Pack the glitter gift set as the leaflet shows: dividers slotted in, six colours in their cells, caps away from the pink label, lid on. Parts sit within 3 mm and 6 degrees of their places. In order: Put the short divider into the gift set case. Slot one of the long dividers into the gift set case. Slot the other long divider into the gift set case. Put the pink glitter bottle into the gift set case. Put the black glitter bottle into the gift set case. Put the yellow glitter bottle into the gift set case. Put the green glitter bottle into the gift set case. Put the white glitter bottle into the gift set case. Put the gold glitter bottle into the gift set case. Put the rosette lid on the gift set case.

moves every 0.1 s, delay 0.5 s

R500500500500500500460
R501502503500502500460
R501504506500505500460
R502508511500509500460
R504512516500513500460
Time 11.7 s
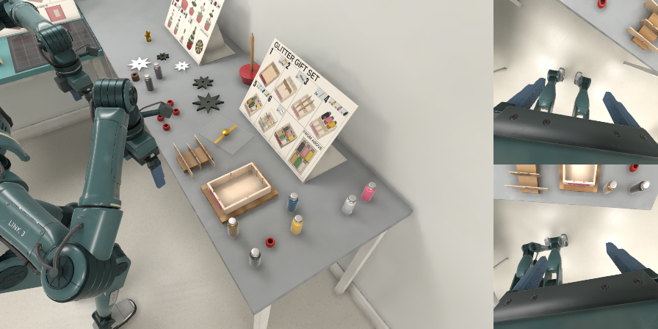C551 R440649367499600501574501433110e434625297 L382663436500600500574500432110e326612486

R505514519500516500460e510513519
R505515520500517500460e508509516
R505516521500518500460e508508518
R504517522500518500467e507506516
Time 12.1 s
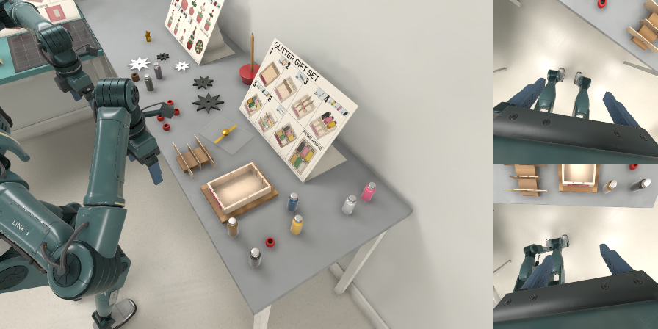C551 R441650369499600501571501429083e435627299 L382663436500600500574500432110e326612486

R504516522500518499500e507505517
R504516521501517499500e505503514
R505516521501517500500e505503514
R505516521500518500500e506501516
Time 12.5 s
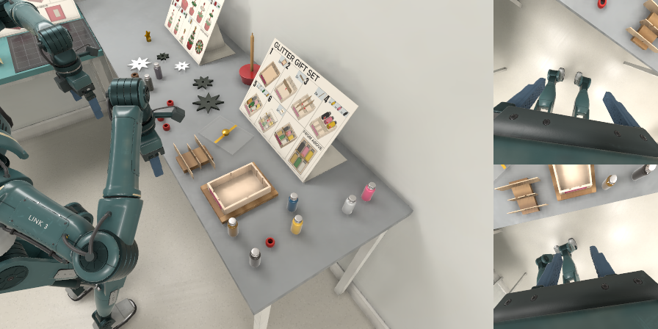C551 R443657377499600500551501414048e439633307 L382663436500600501574500432110e326612486

R505517521500518500500e505503515
R505517521501517500500e504504517
R505517521501517500500
R504516521500518499500
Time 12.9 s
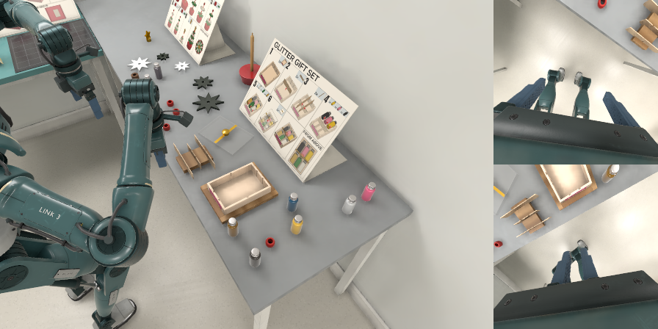C551 R445664387500600501526501403020e442635314 L382663436500600501574500432110e326612486

R504516521500518500500
R504516522500517500500
R504515522500517499500
R504515521501518499500
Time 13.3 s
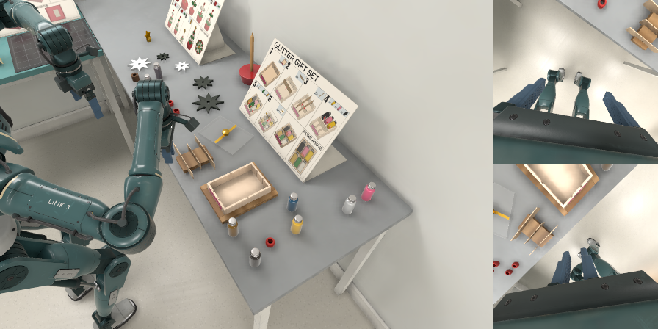C551 R448672396500600501498501400020e445637322 L382663436500600501574500432110e326612486

R505516521501518500500
R506516521500517500500
R506516521500517500500
R505516521500518500500
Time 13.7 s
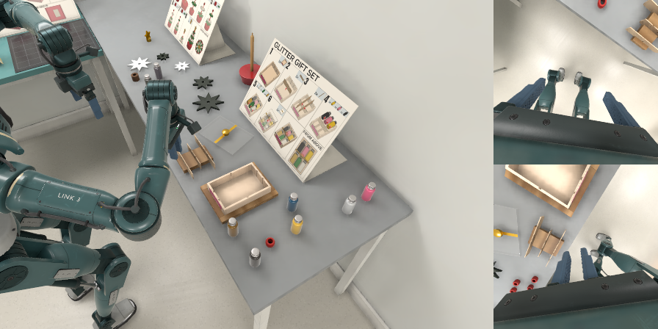C551 R450679406500600500471500404020e446641331 L382663436500600501574500432110e326612486

R504516521500518499500
R505516522501517499500
R504515522501517500500
R503515519500516500500
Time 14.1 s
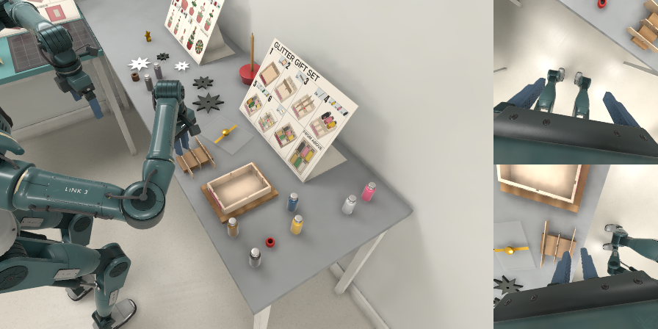C551 R453686415500600500446500416020e446645340 L382663436500600501574500432110e326612486

R503512515500512499500
R503508510500508499500
R502504505501505500500
hold
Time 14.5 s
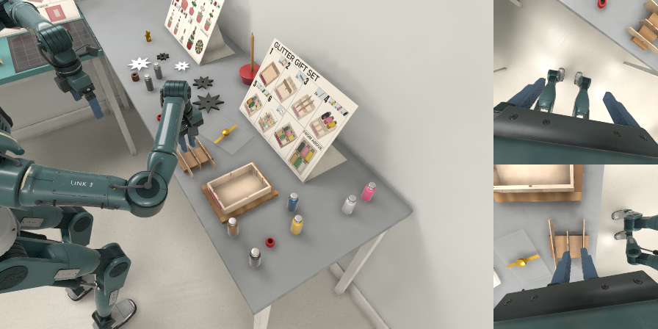C551 R455693424500600500425501434020e444649349 L382663436500600501574500432110e326612486

R500500500500500500500
hold
hold
R500503500
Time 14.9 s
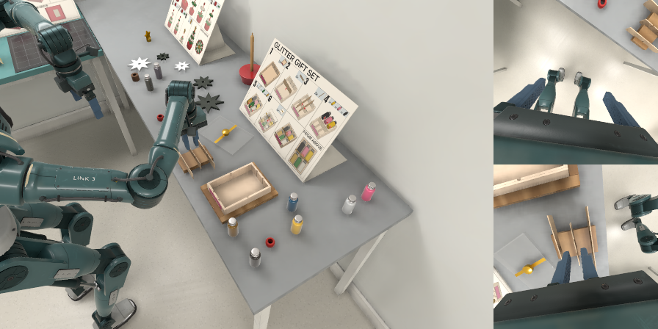C551 R456698430501600500415501447020e443651356 L382663436500600500574500432110e326612486

R500508500
R500514501
R500519502
R499520501
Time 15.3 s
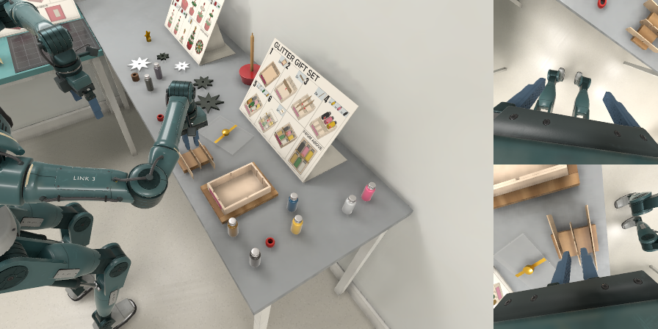C551 R456698430501600500415501448020e443651356 L382664436500600500574500432110e326612486

R499518500
R500513500
R501509500
R501505500
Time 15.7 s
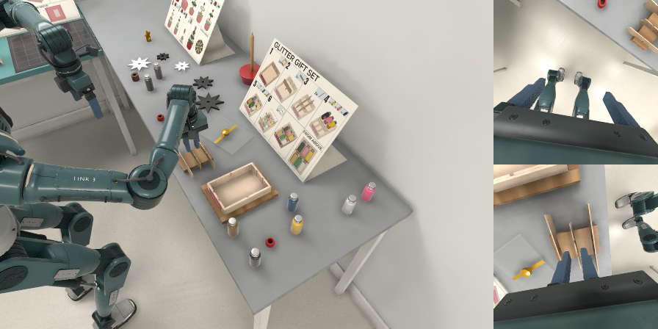C551 R456703430501600500415501448020e442652356 L382663436500600500574500432110e326612486

R500502500
hold
R500500500501500500480
hold
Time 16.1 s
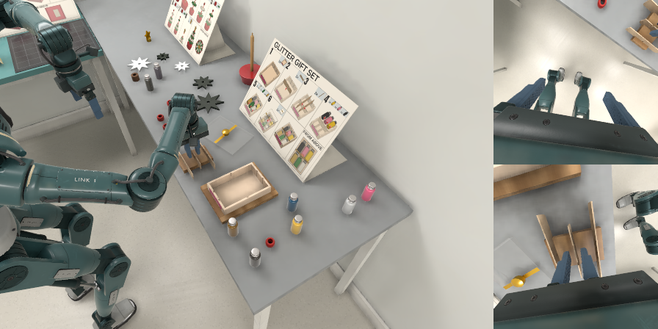C551 R456710430501600500415501448020e441655357 L382663436500600500574500432110e326612486

hold
hold
hold
hold
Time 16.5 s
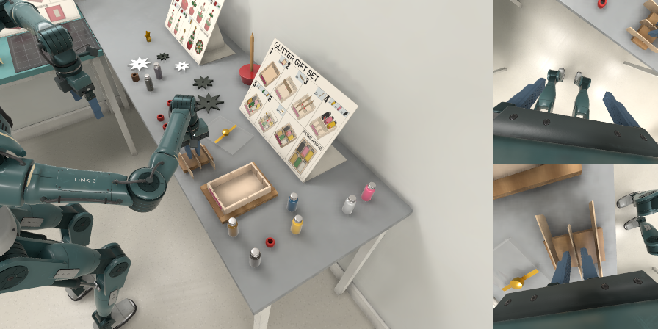C551 R456711430501600500415501448018e441656357 L382663436500600500574500432110e326612486

R500493500
R500485500
R503479498
R508477494499500499500
R515480487
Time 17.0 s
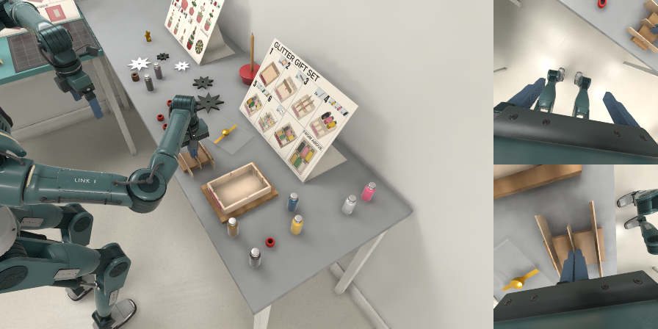C551 R456711430501600501415501448001e441656356 L382663436500600500574500432110e326612486

R522484480498500500500
R530490473498500499500
R535494469498500499500
R537496468498500499500
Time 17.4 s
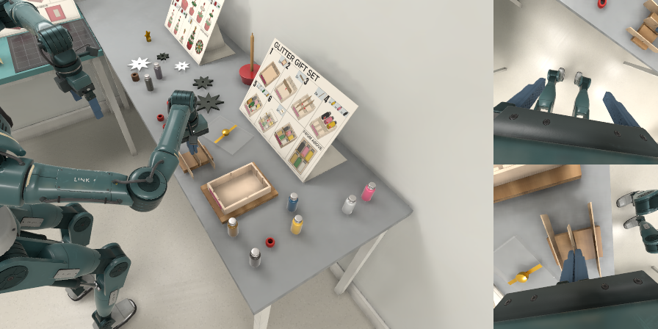C551 R457705430501600501415501448001e442654356 L382663436500600500574500432110e326612486

R538496468498500499500
R538496468497500499500
R537497468497500498500
R532499473
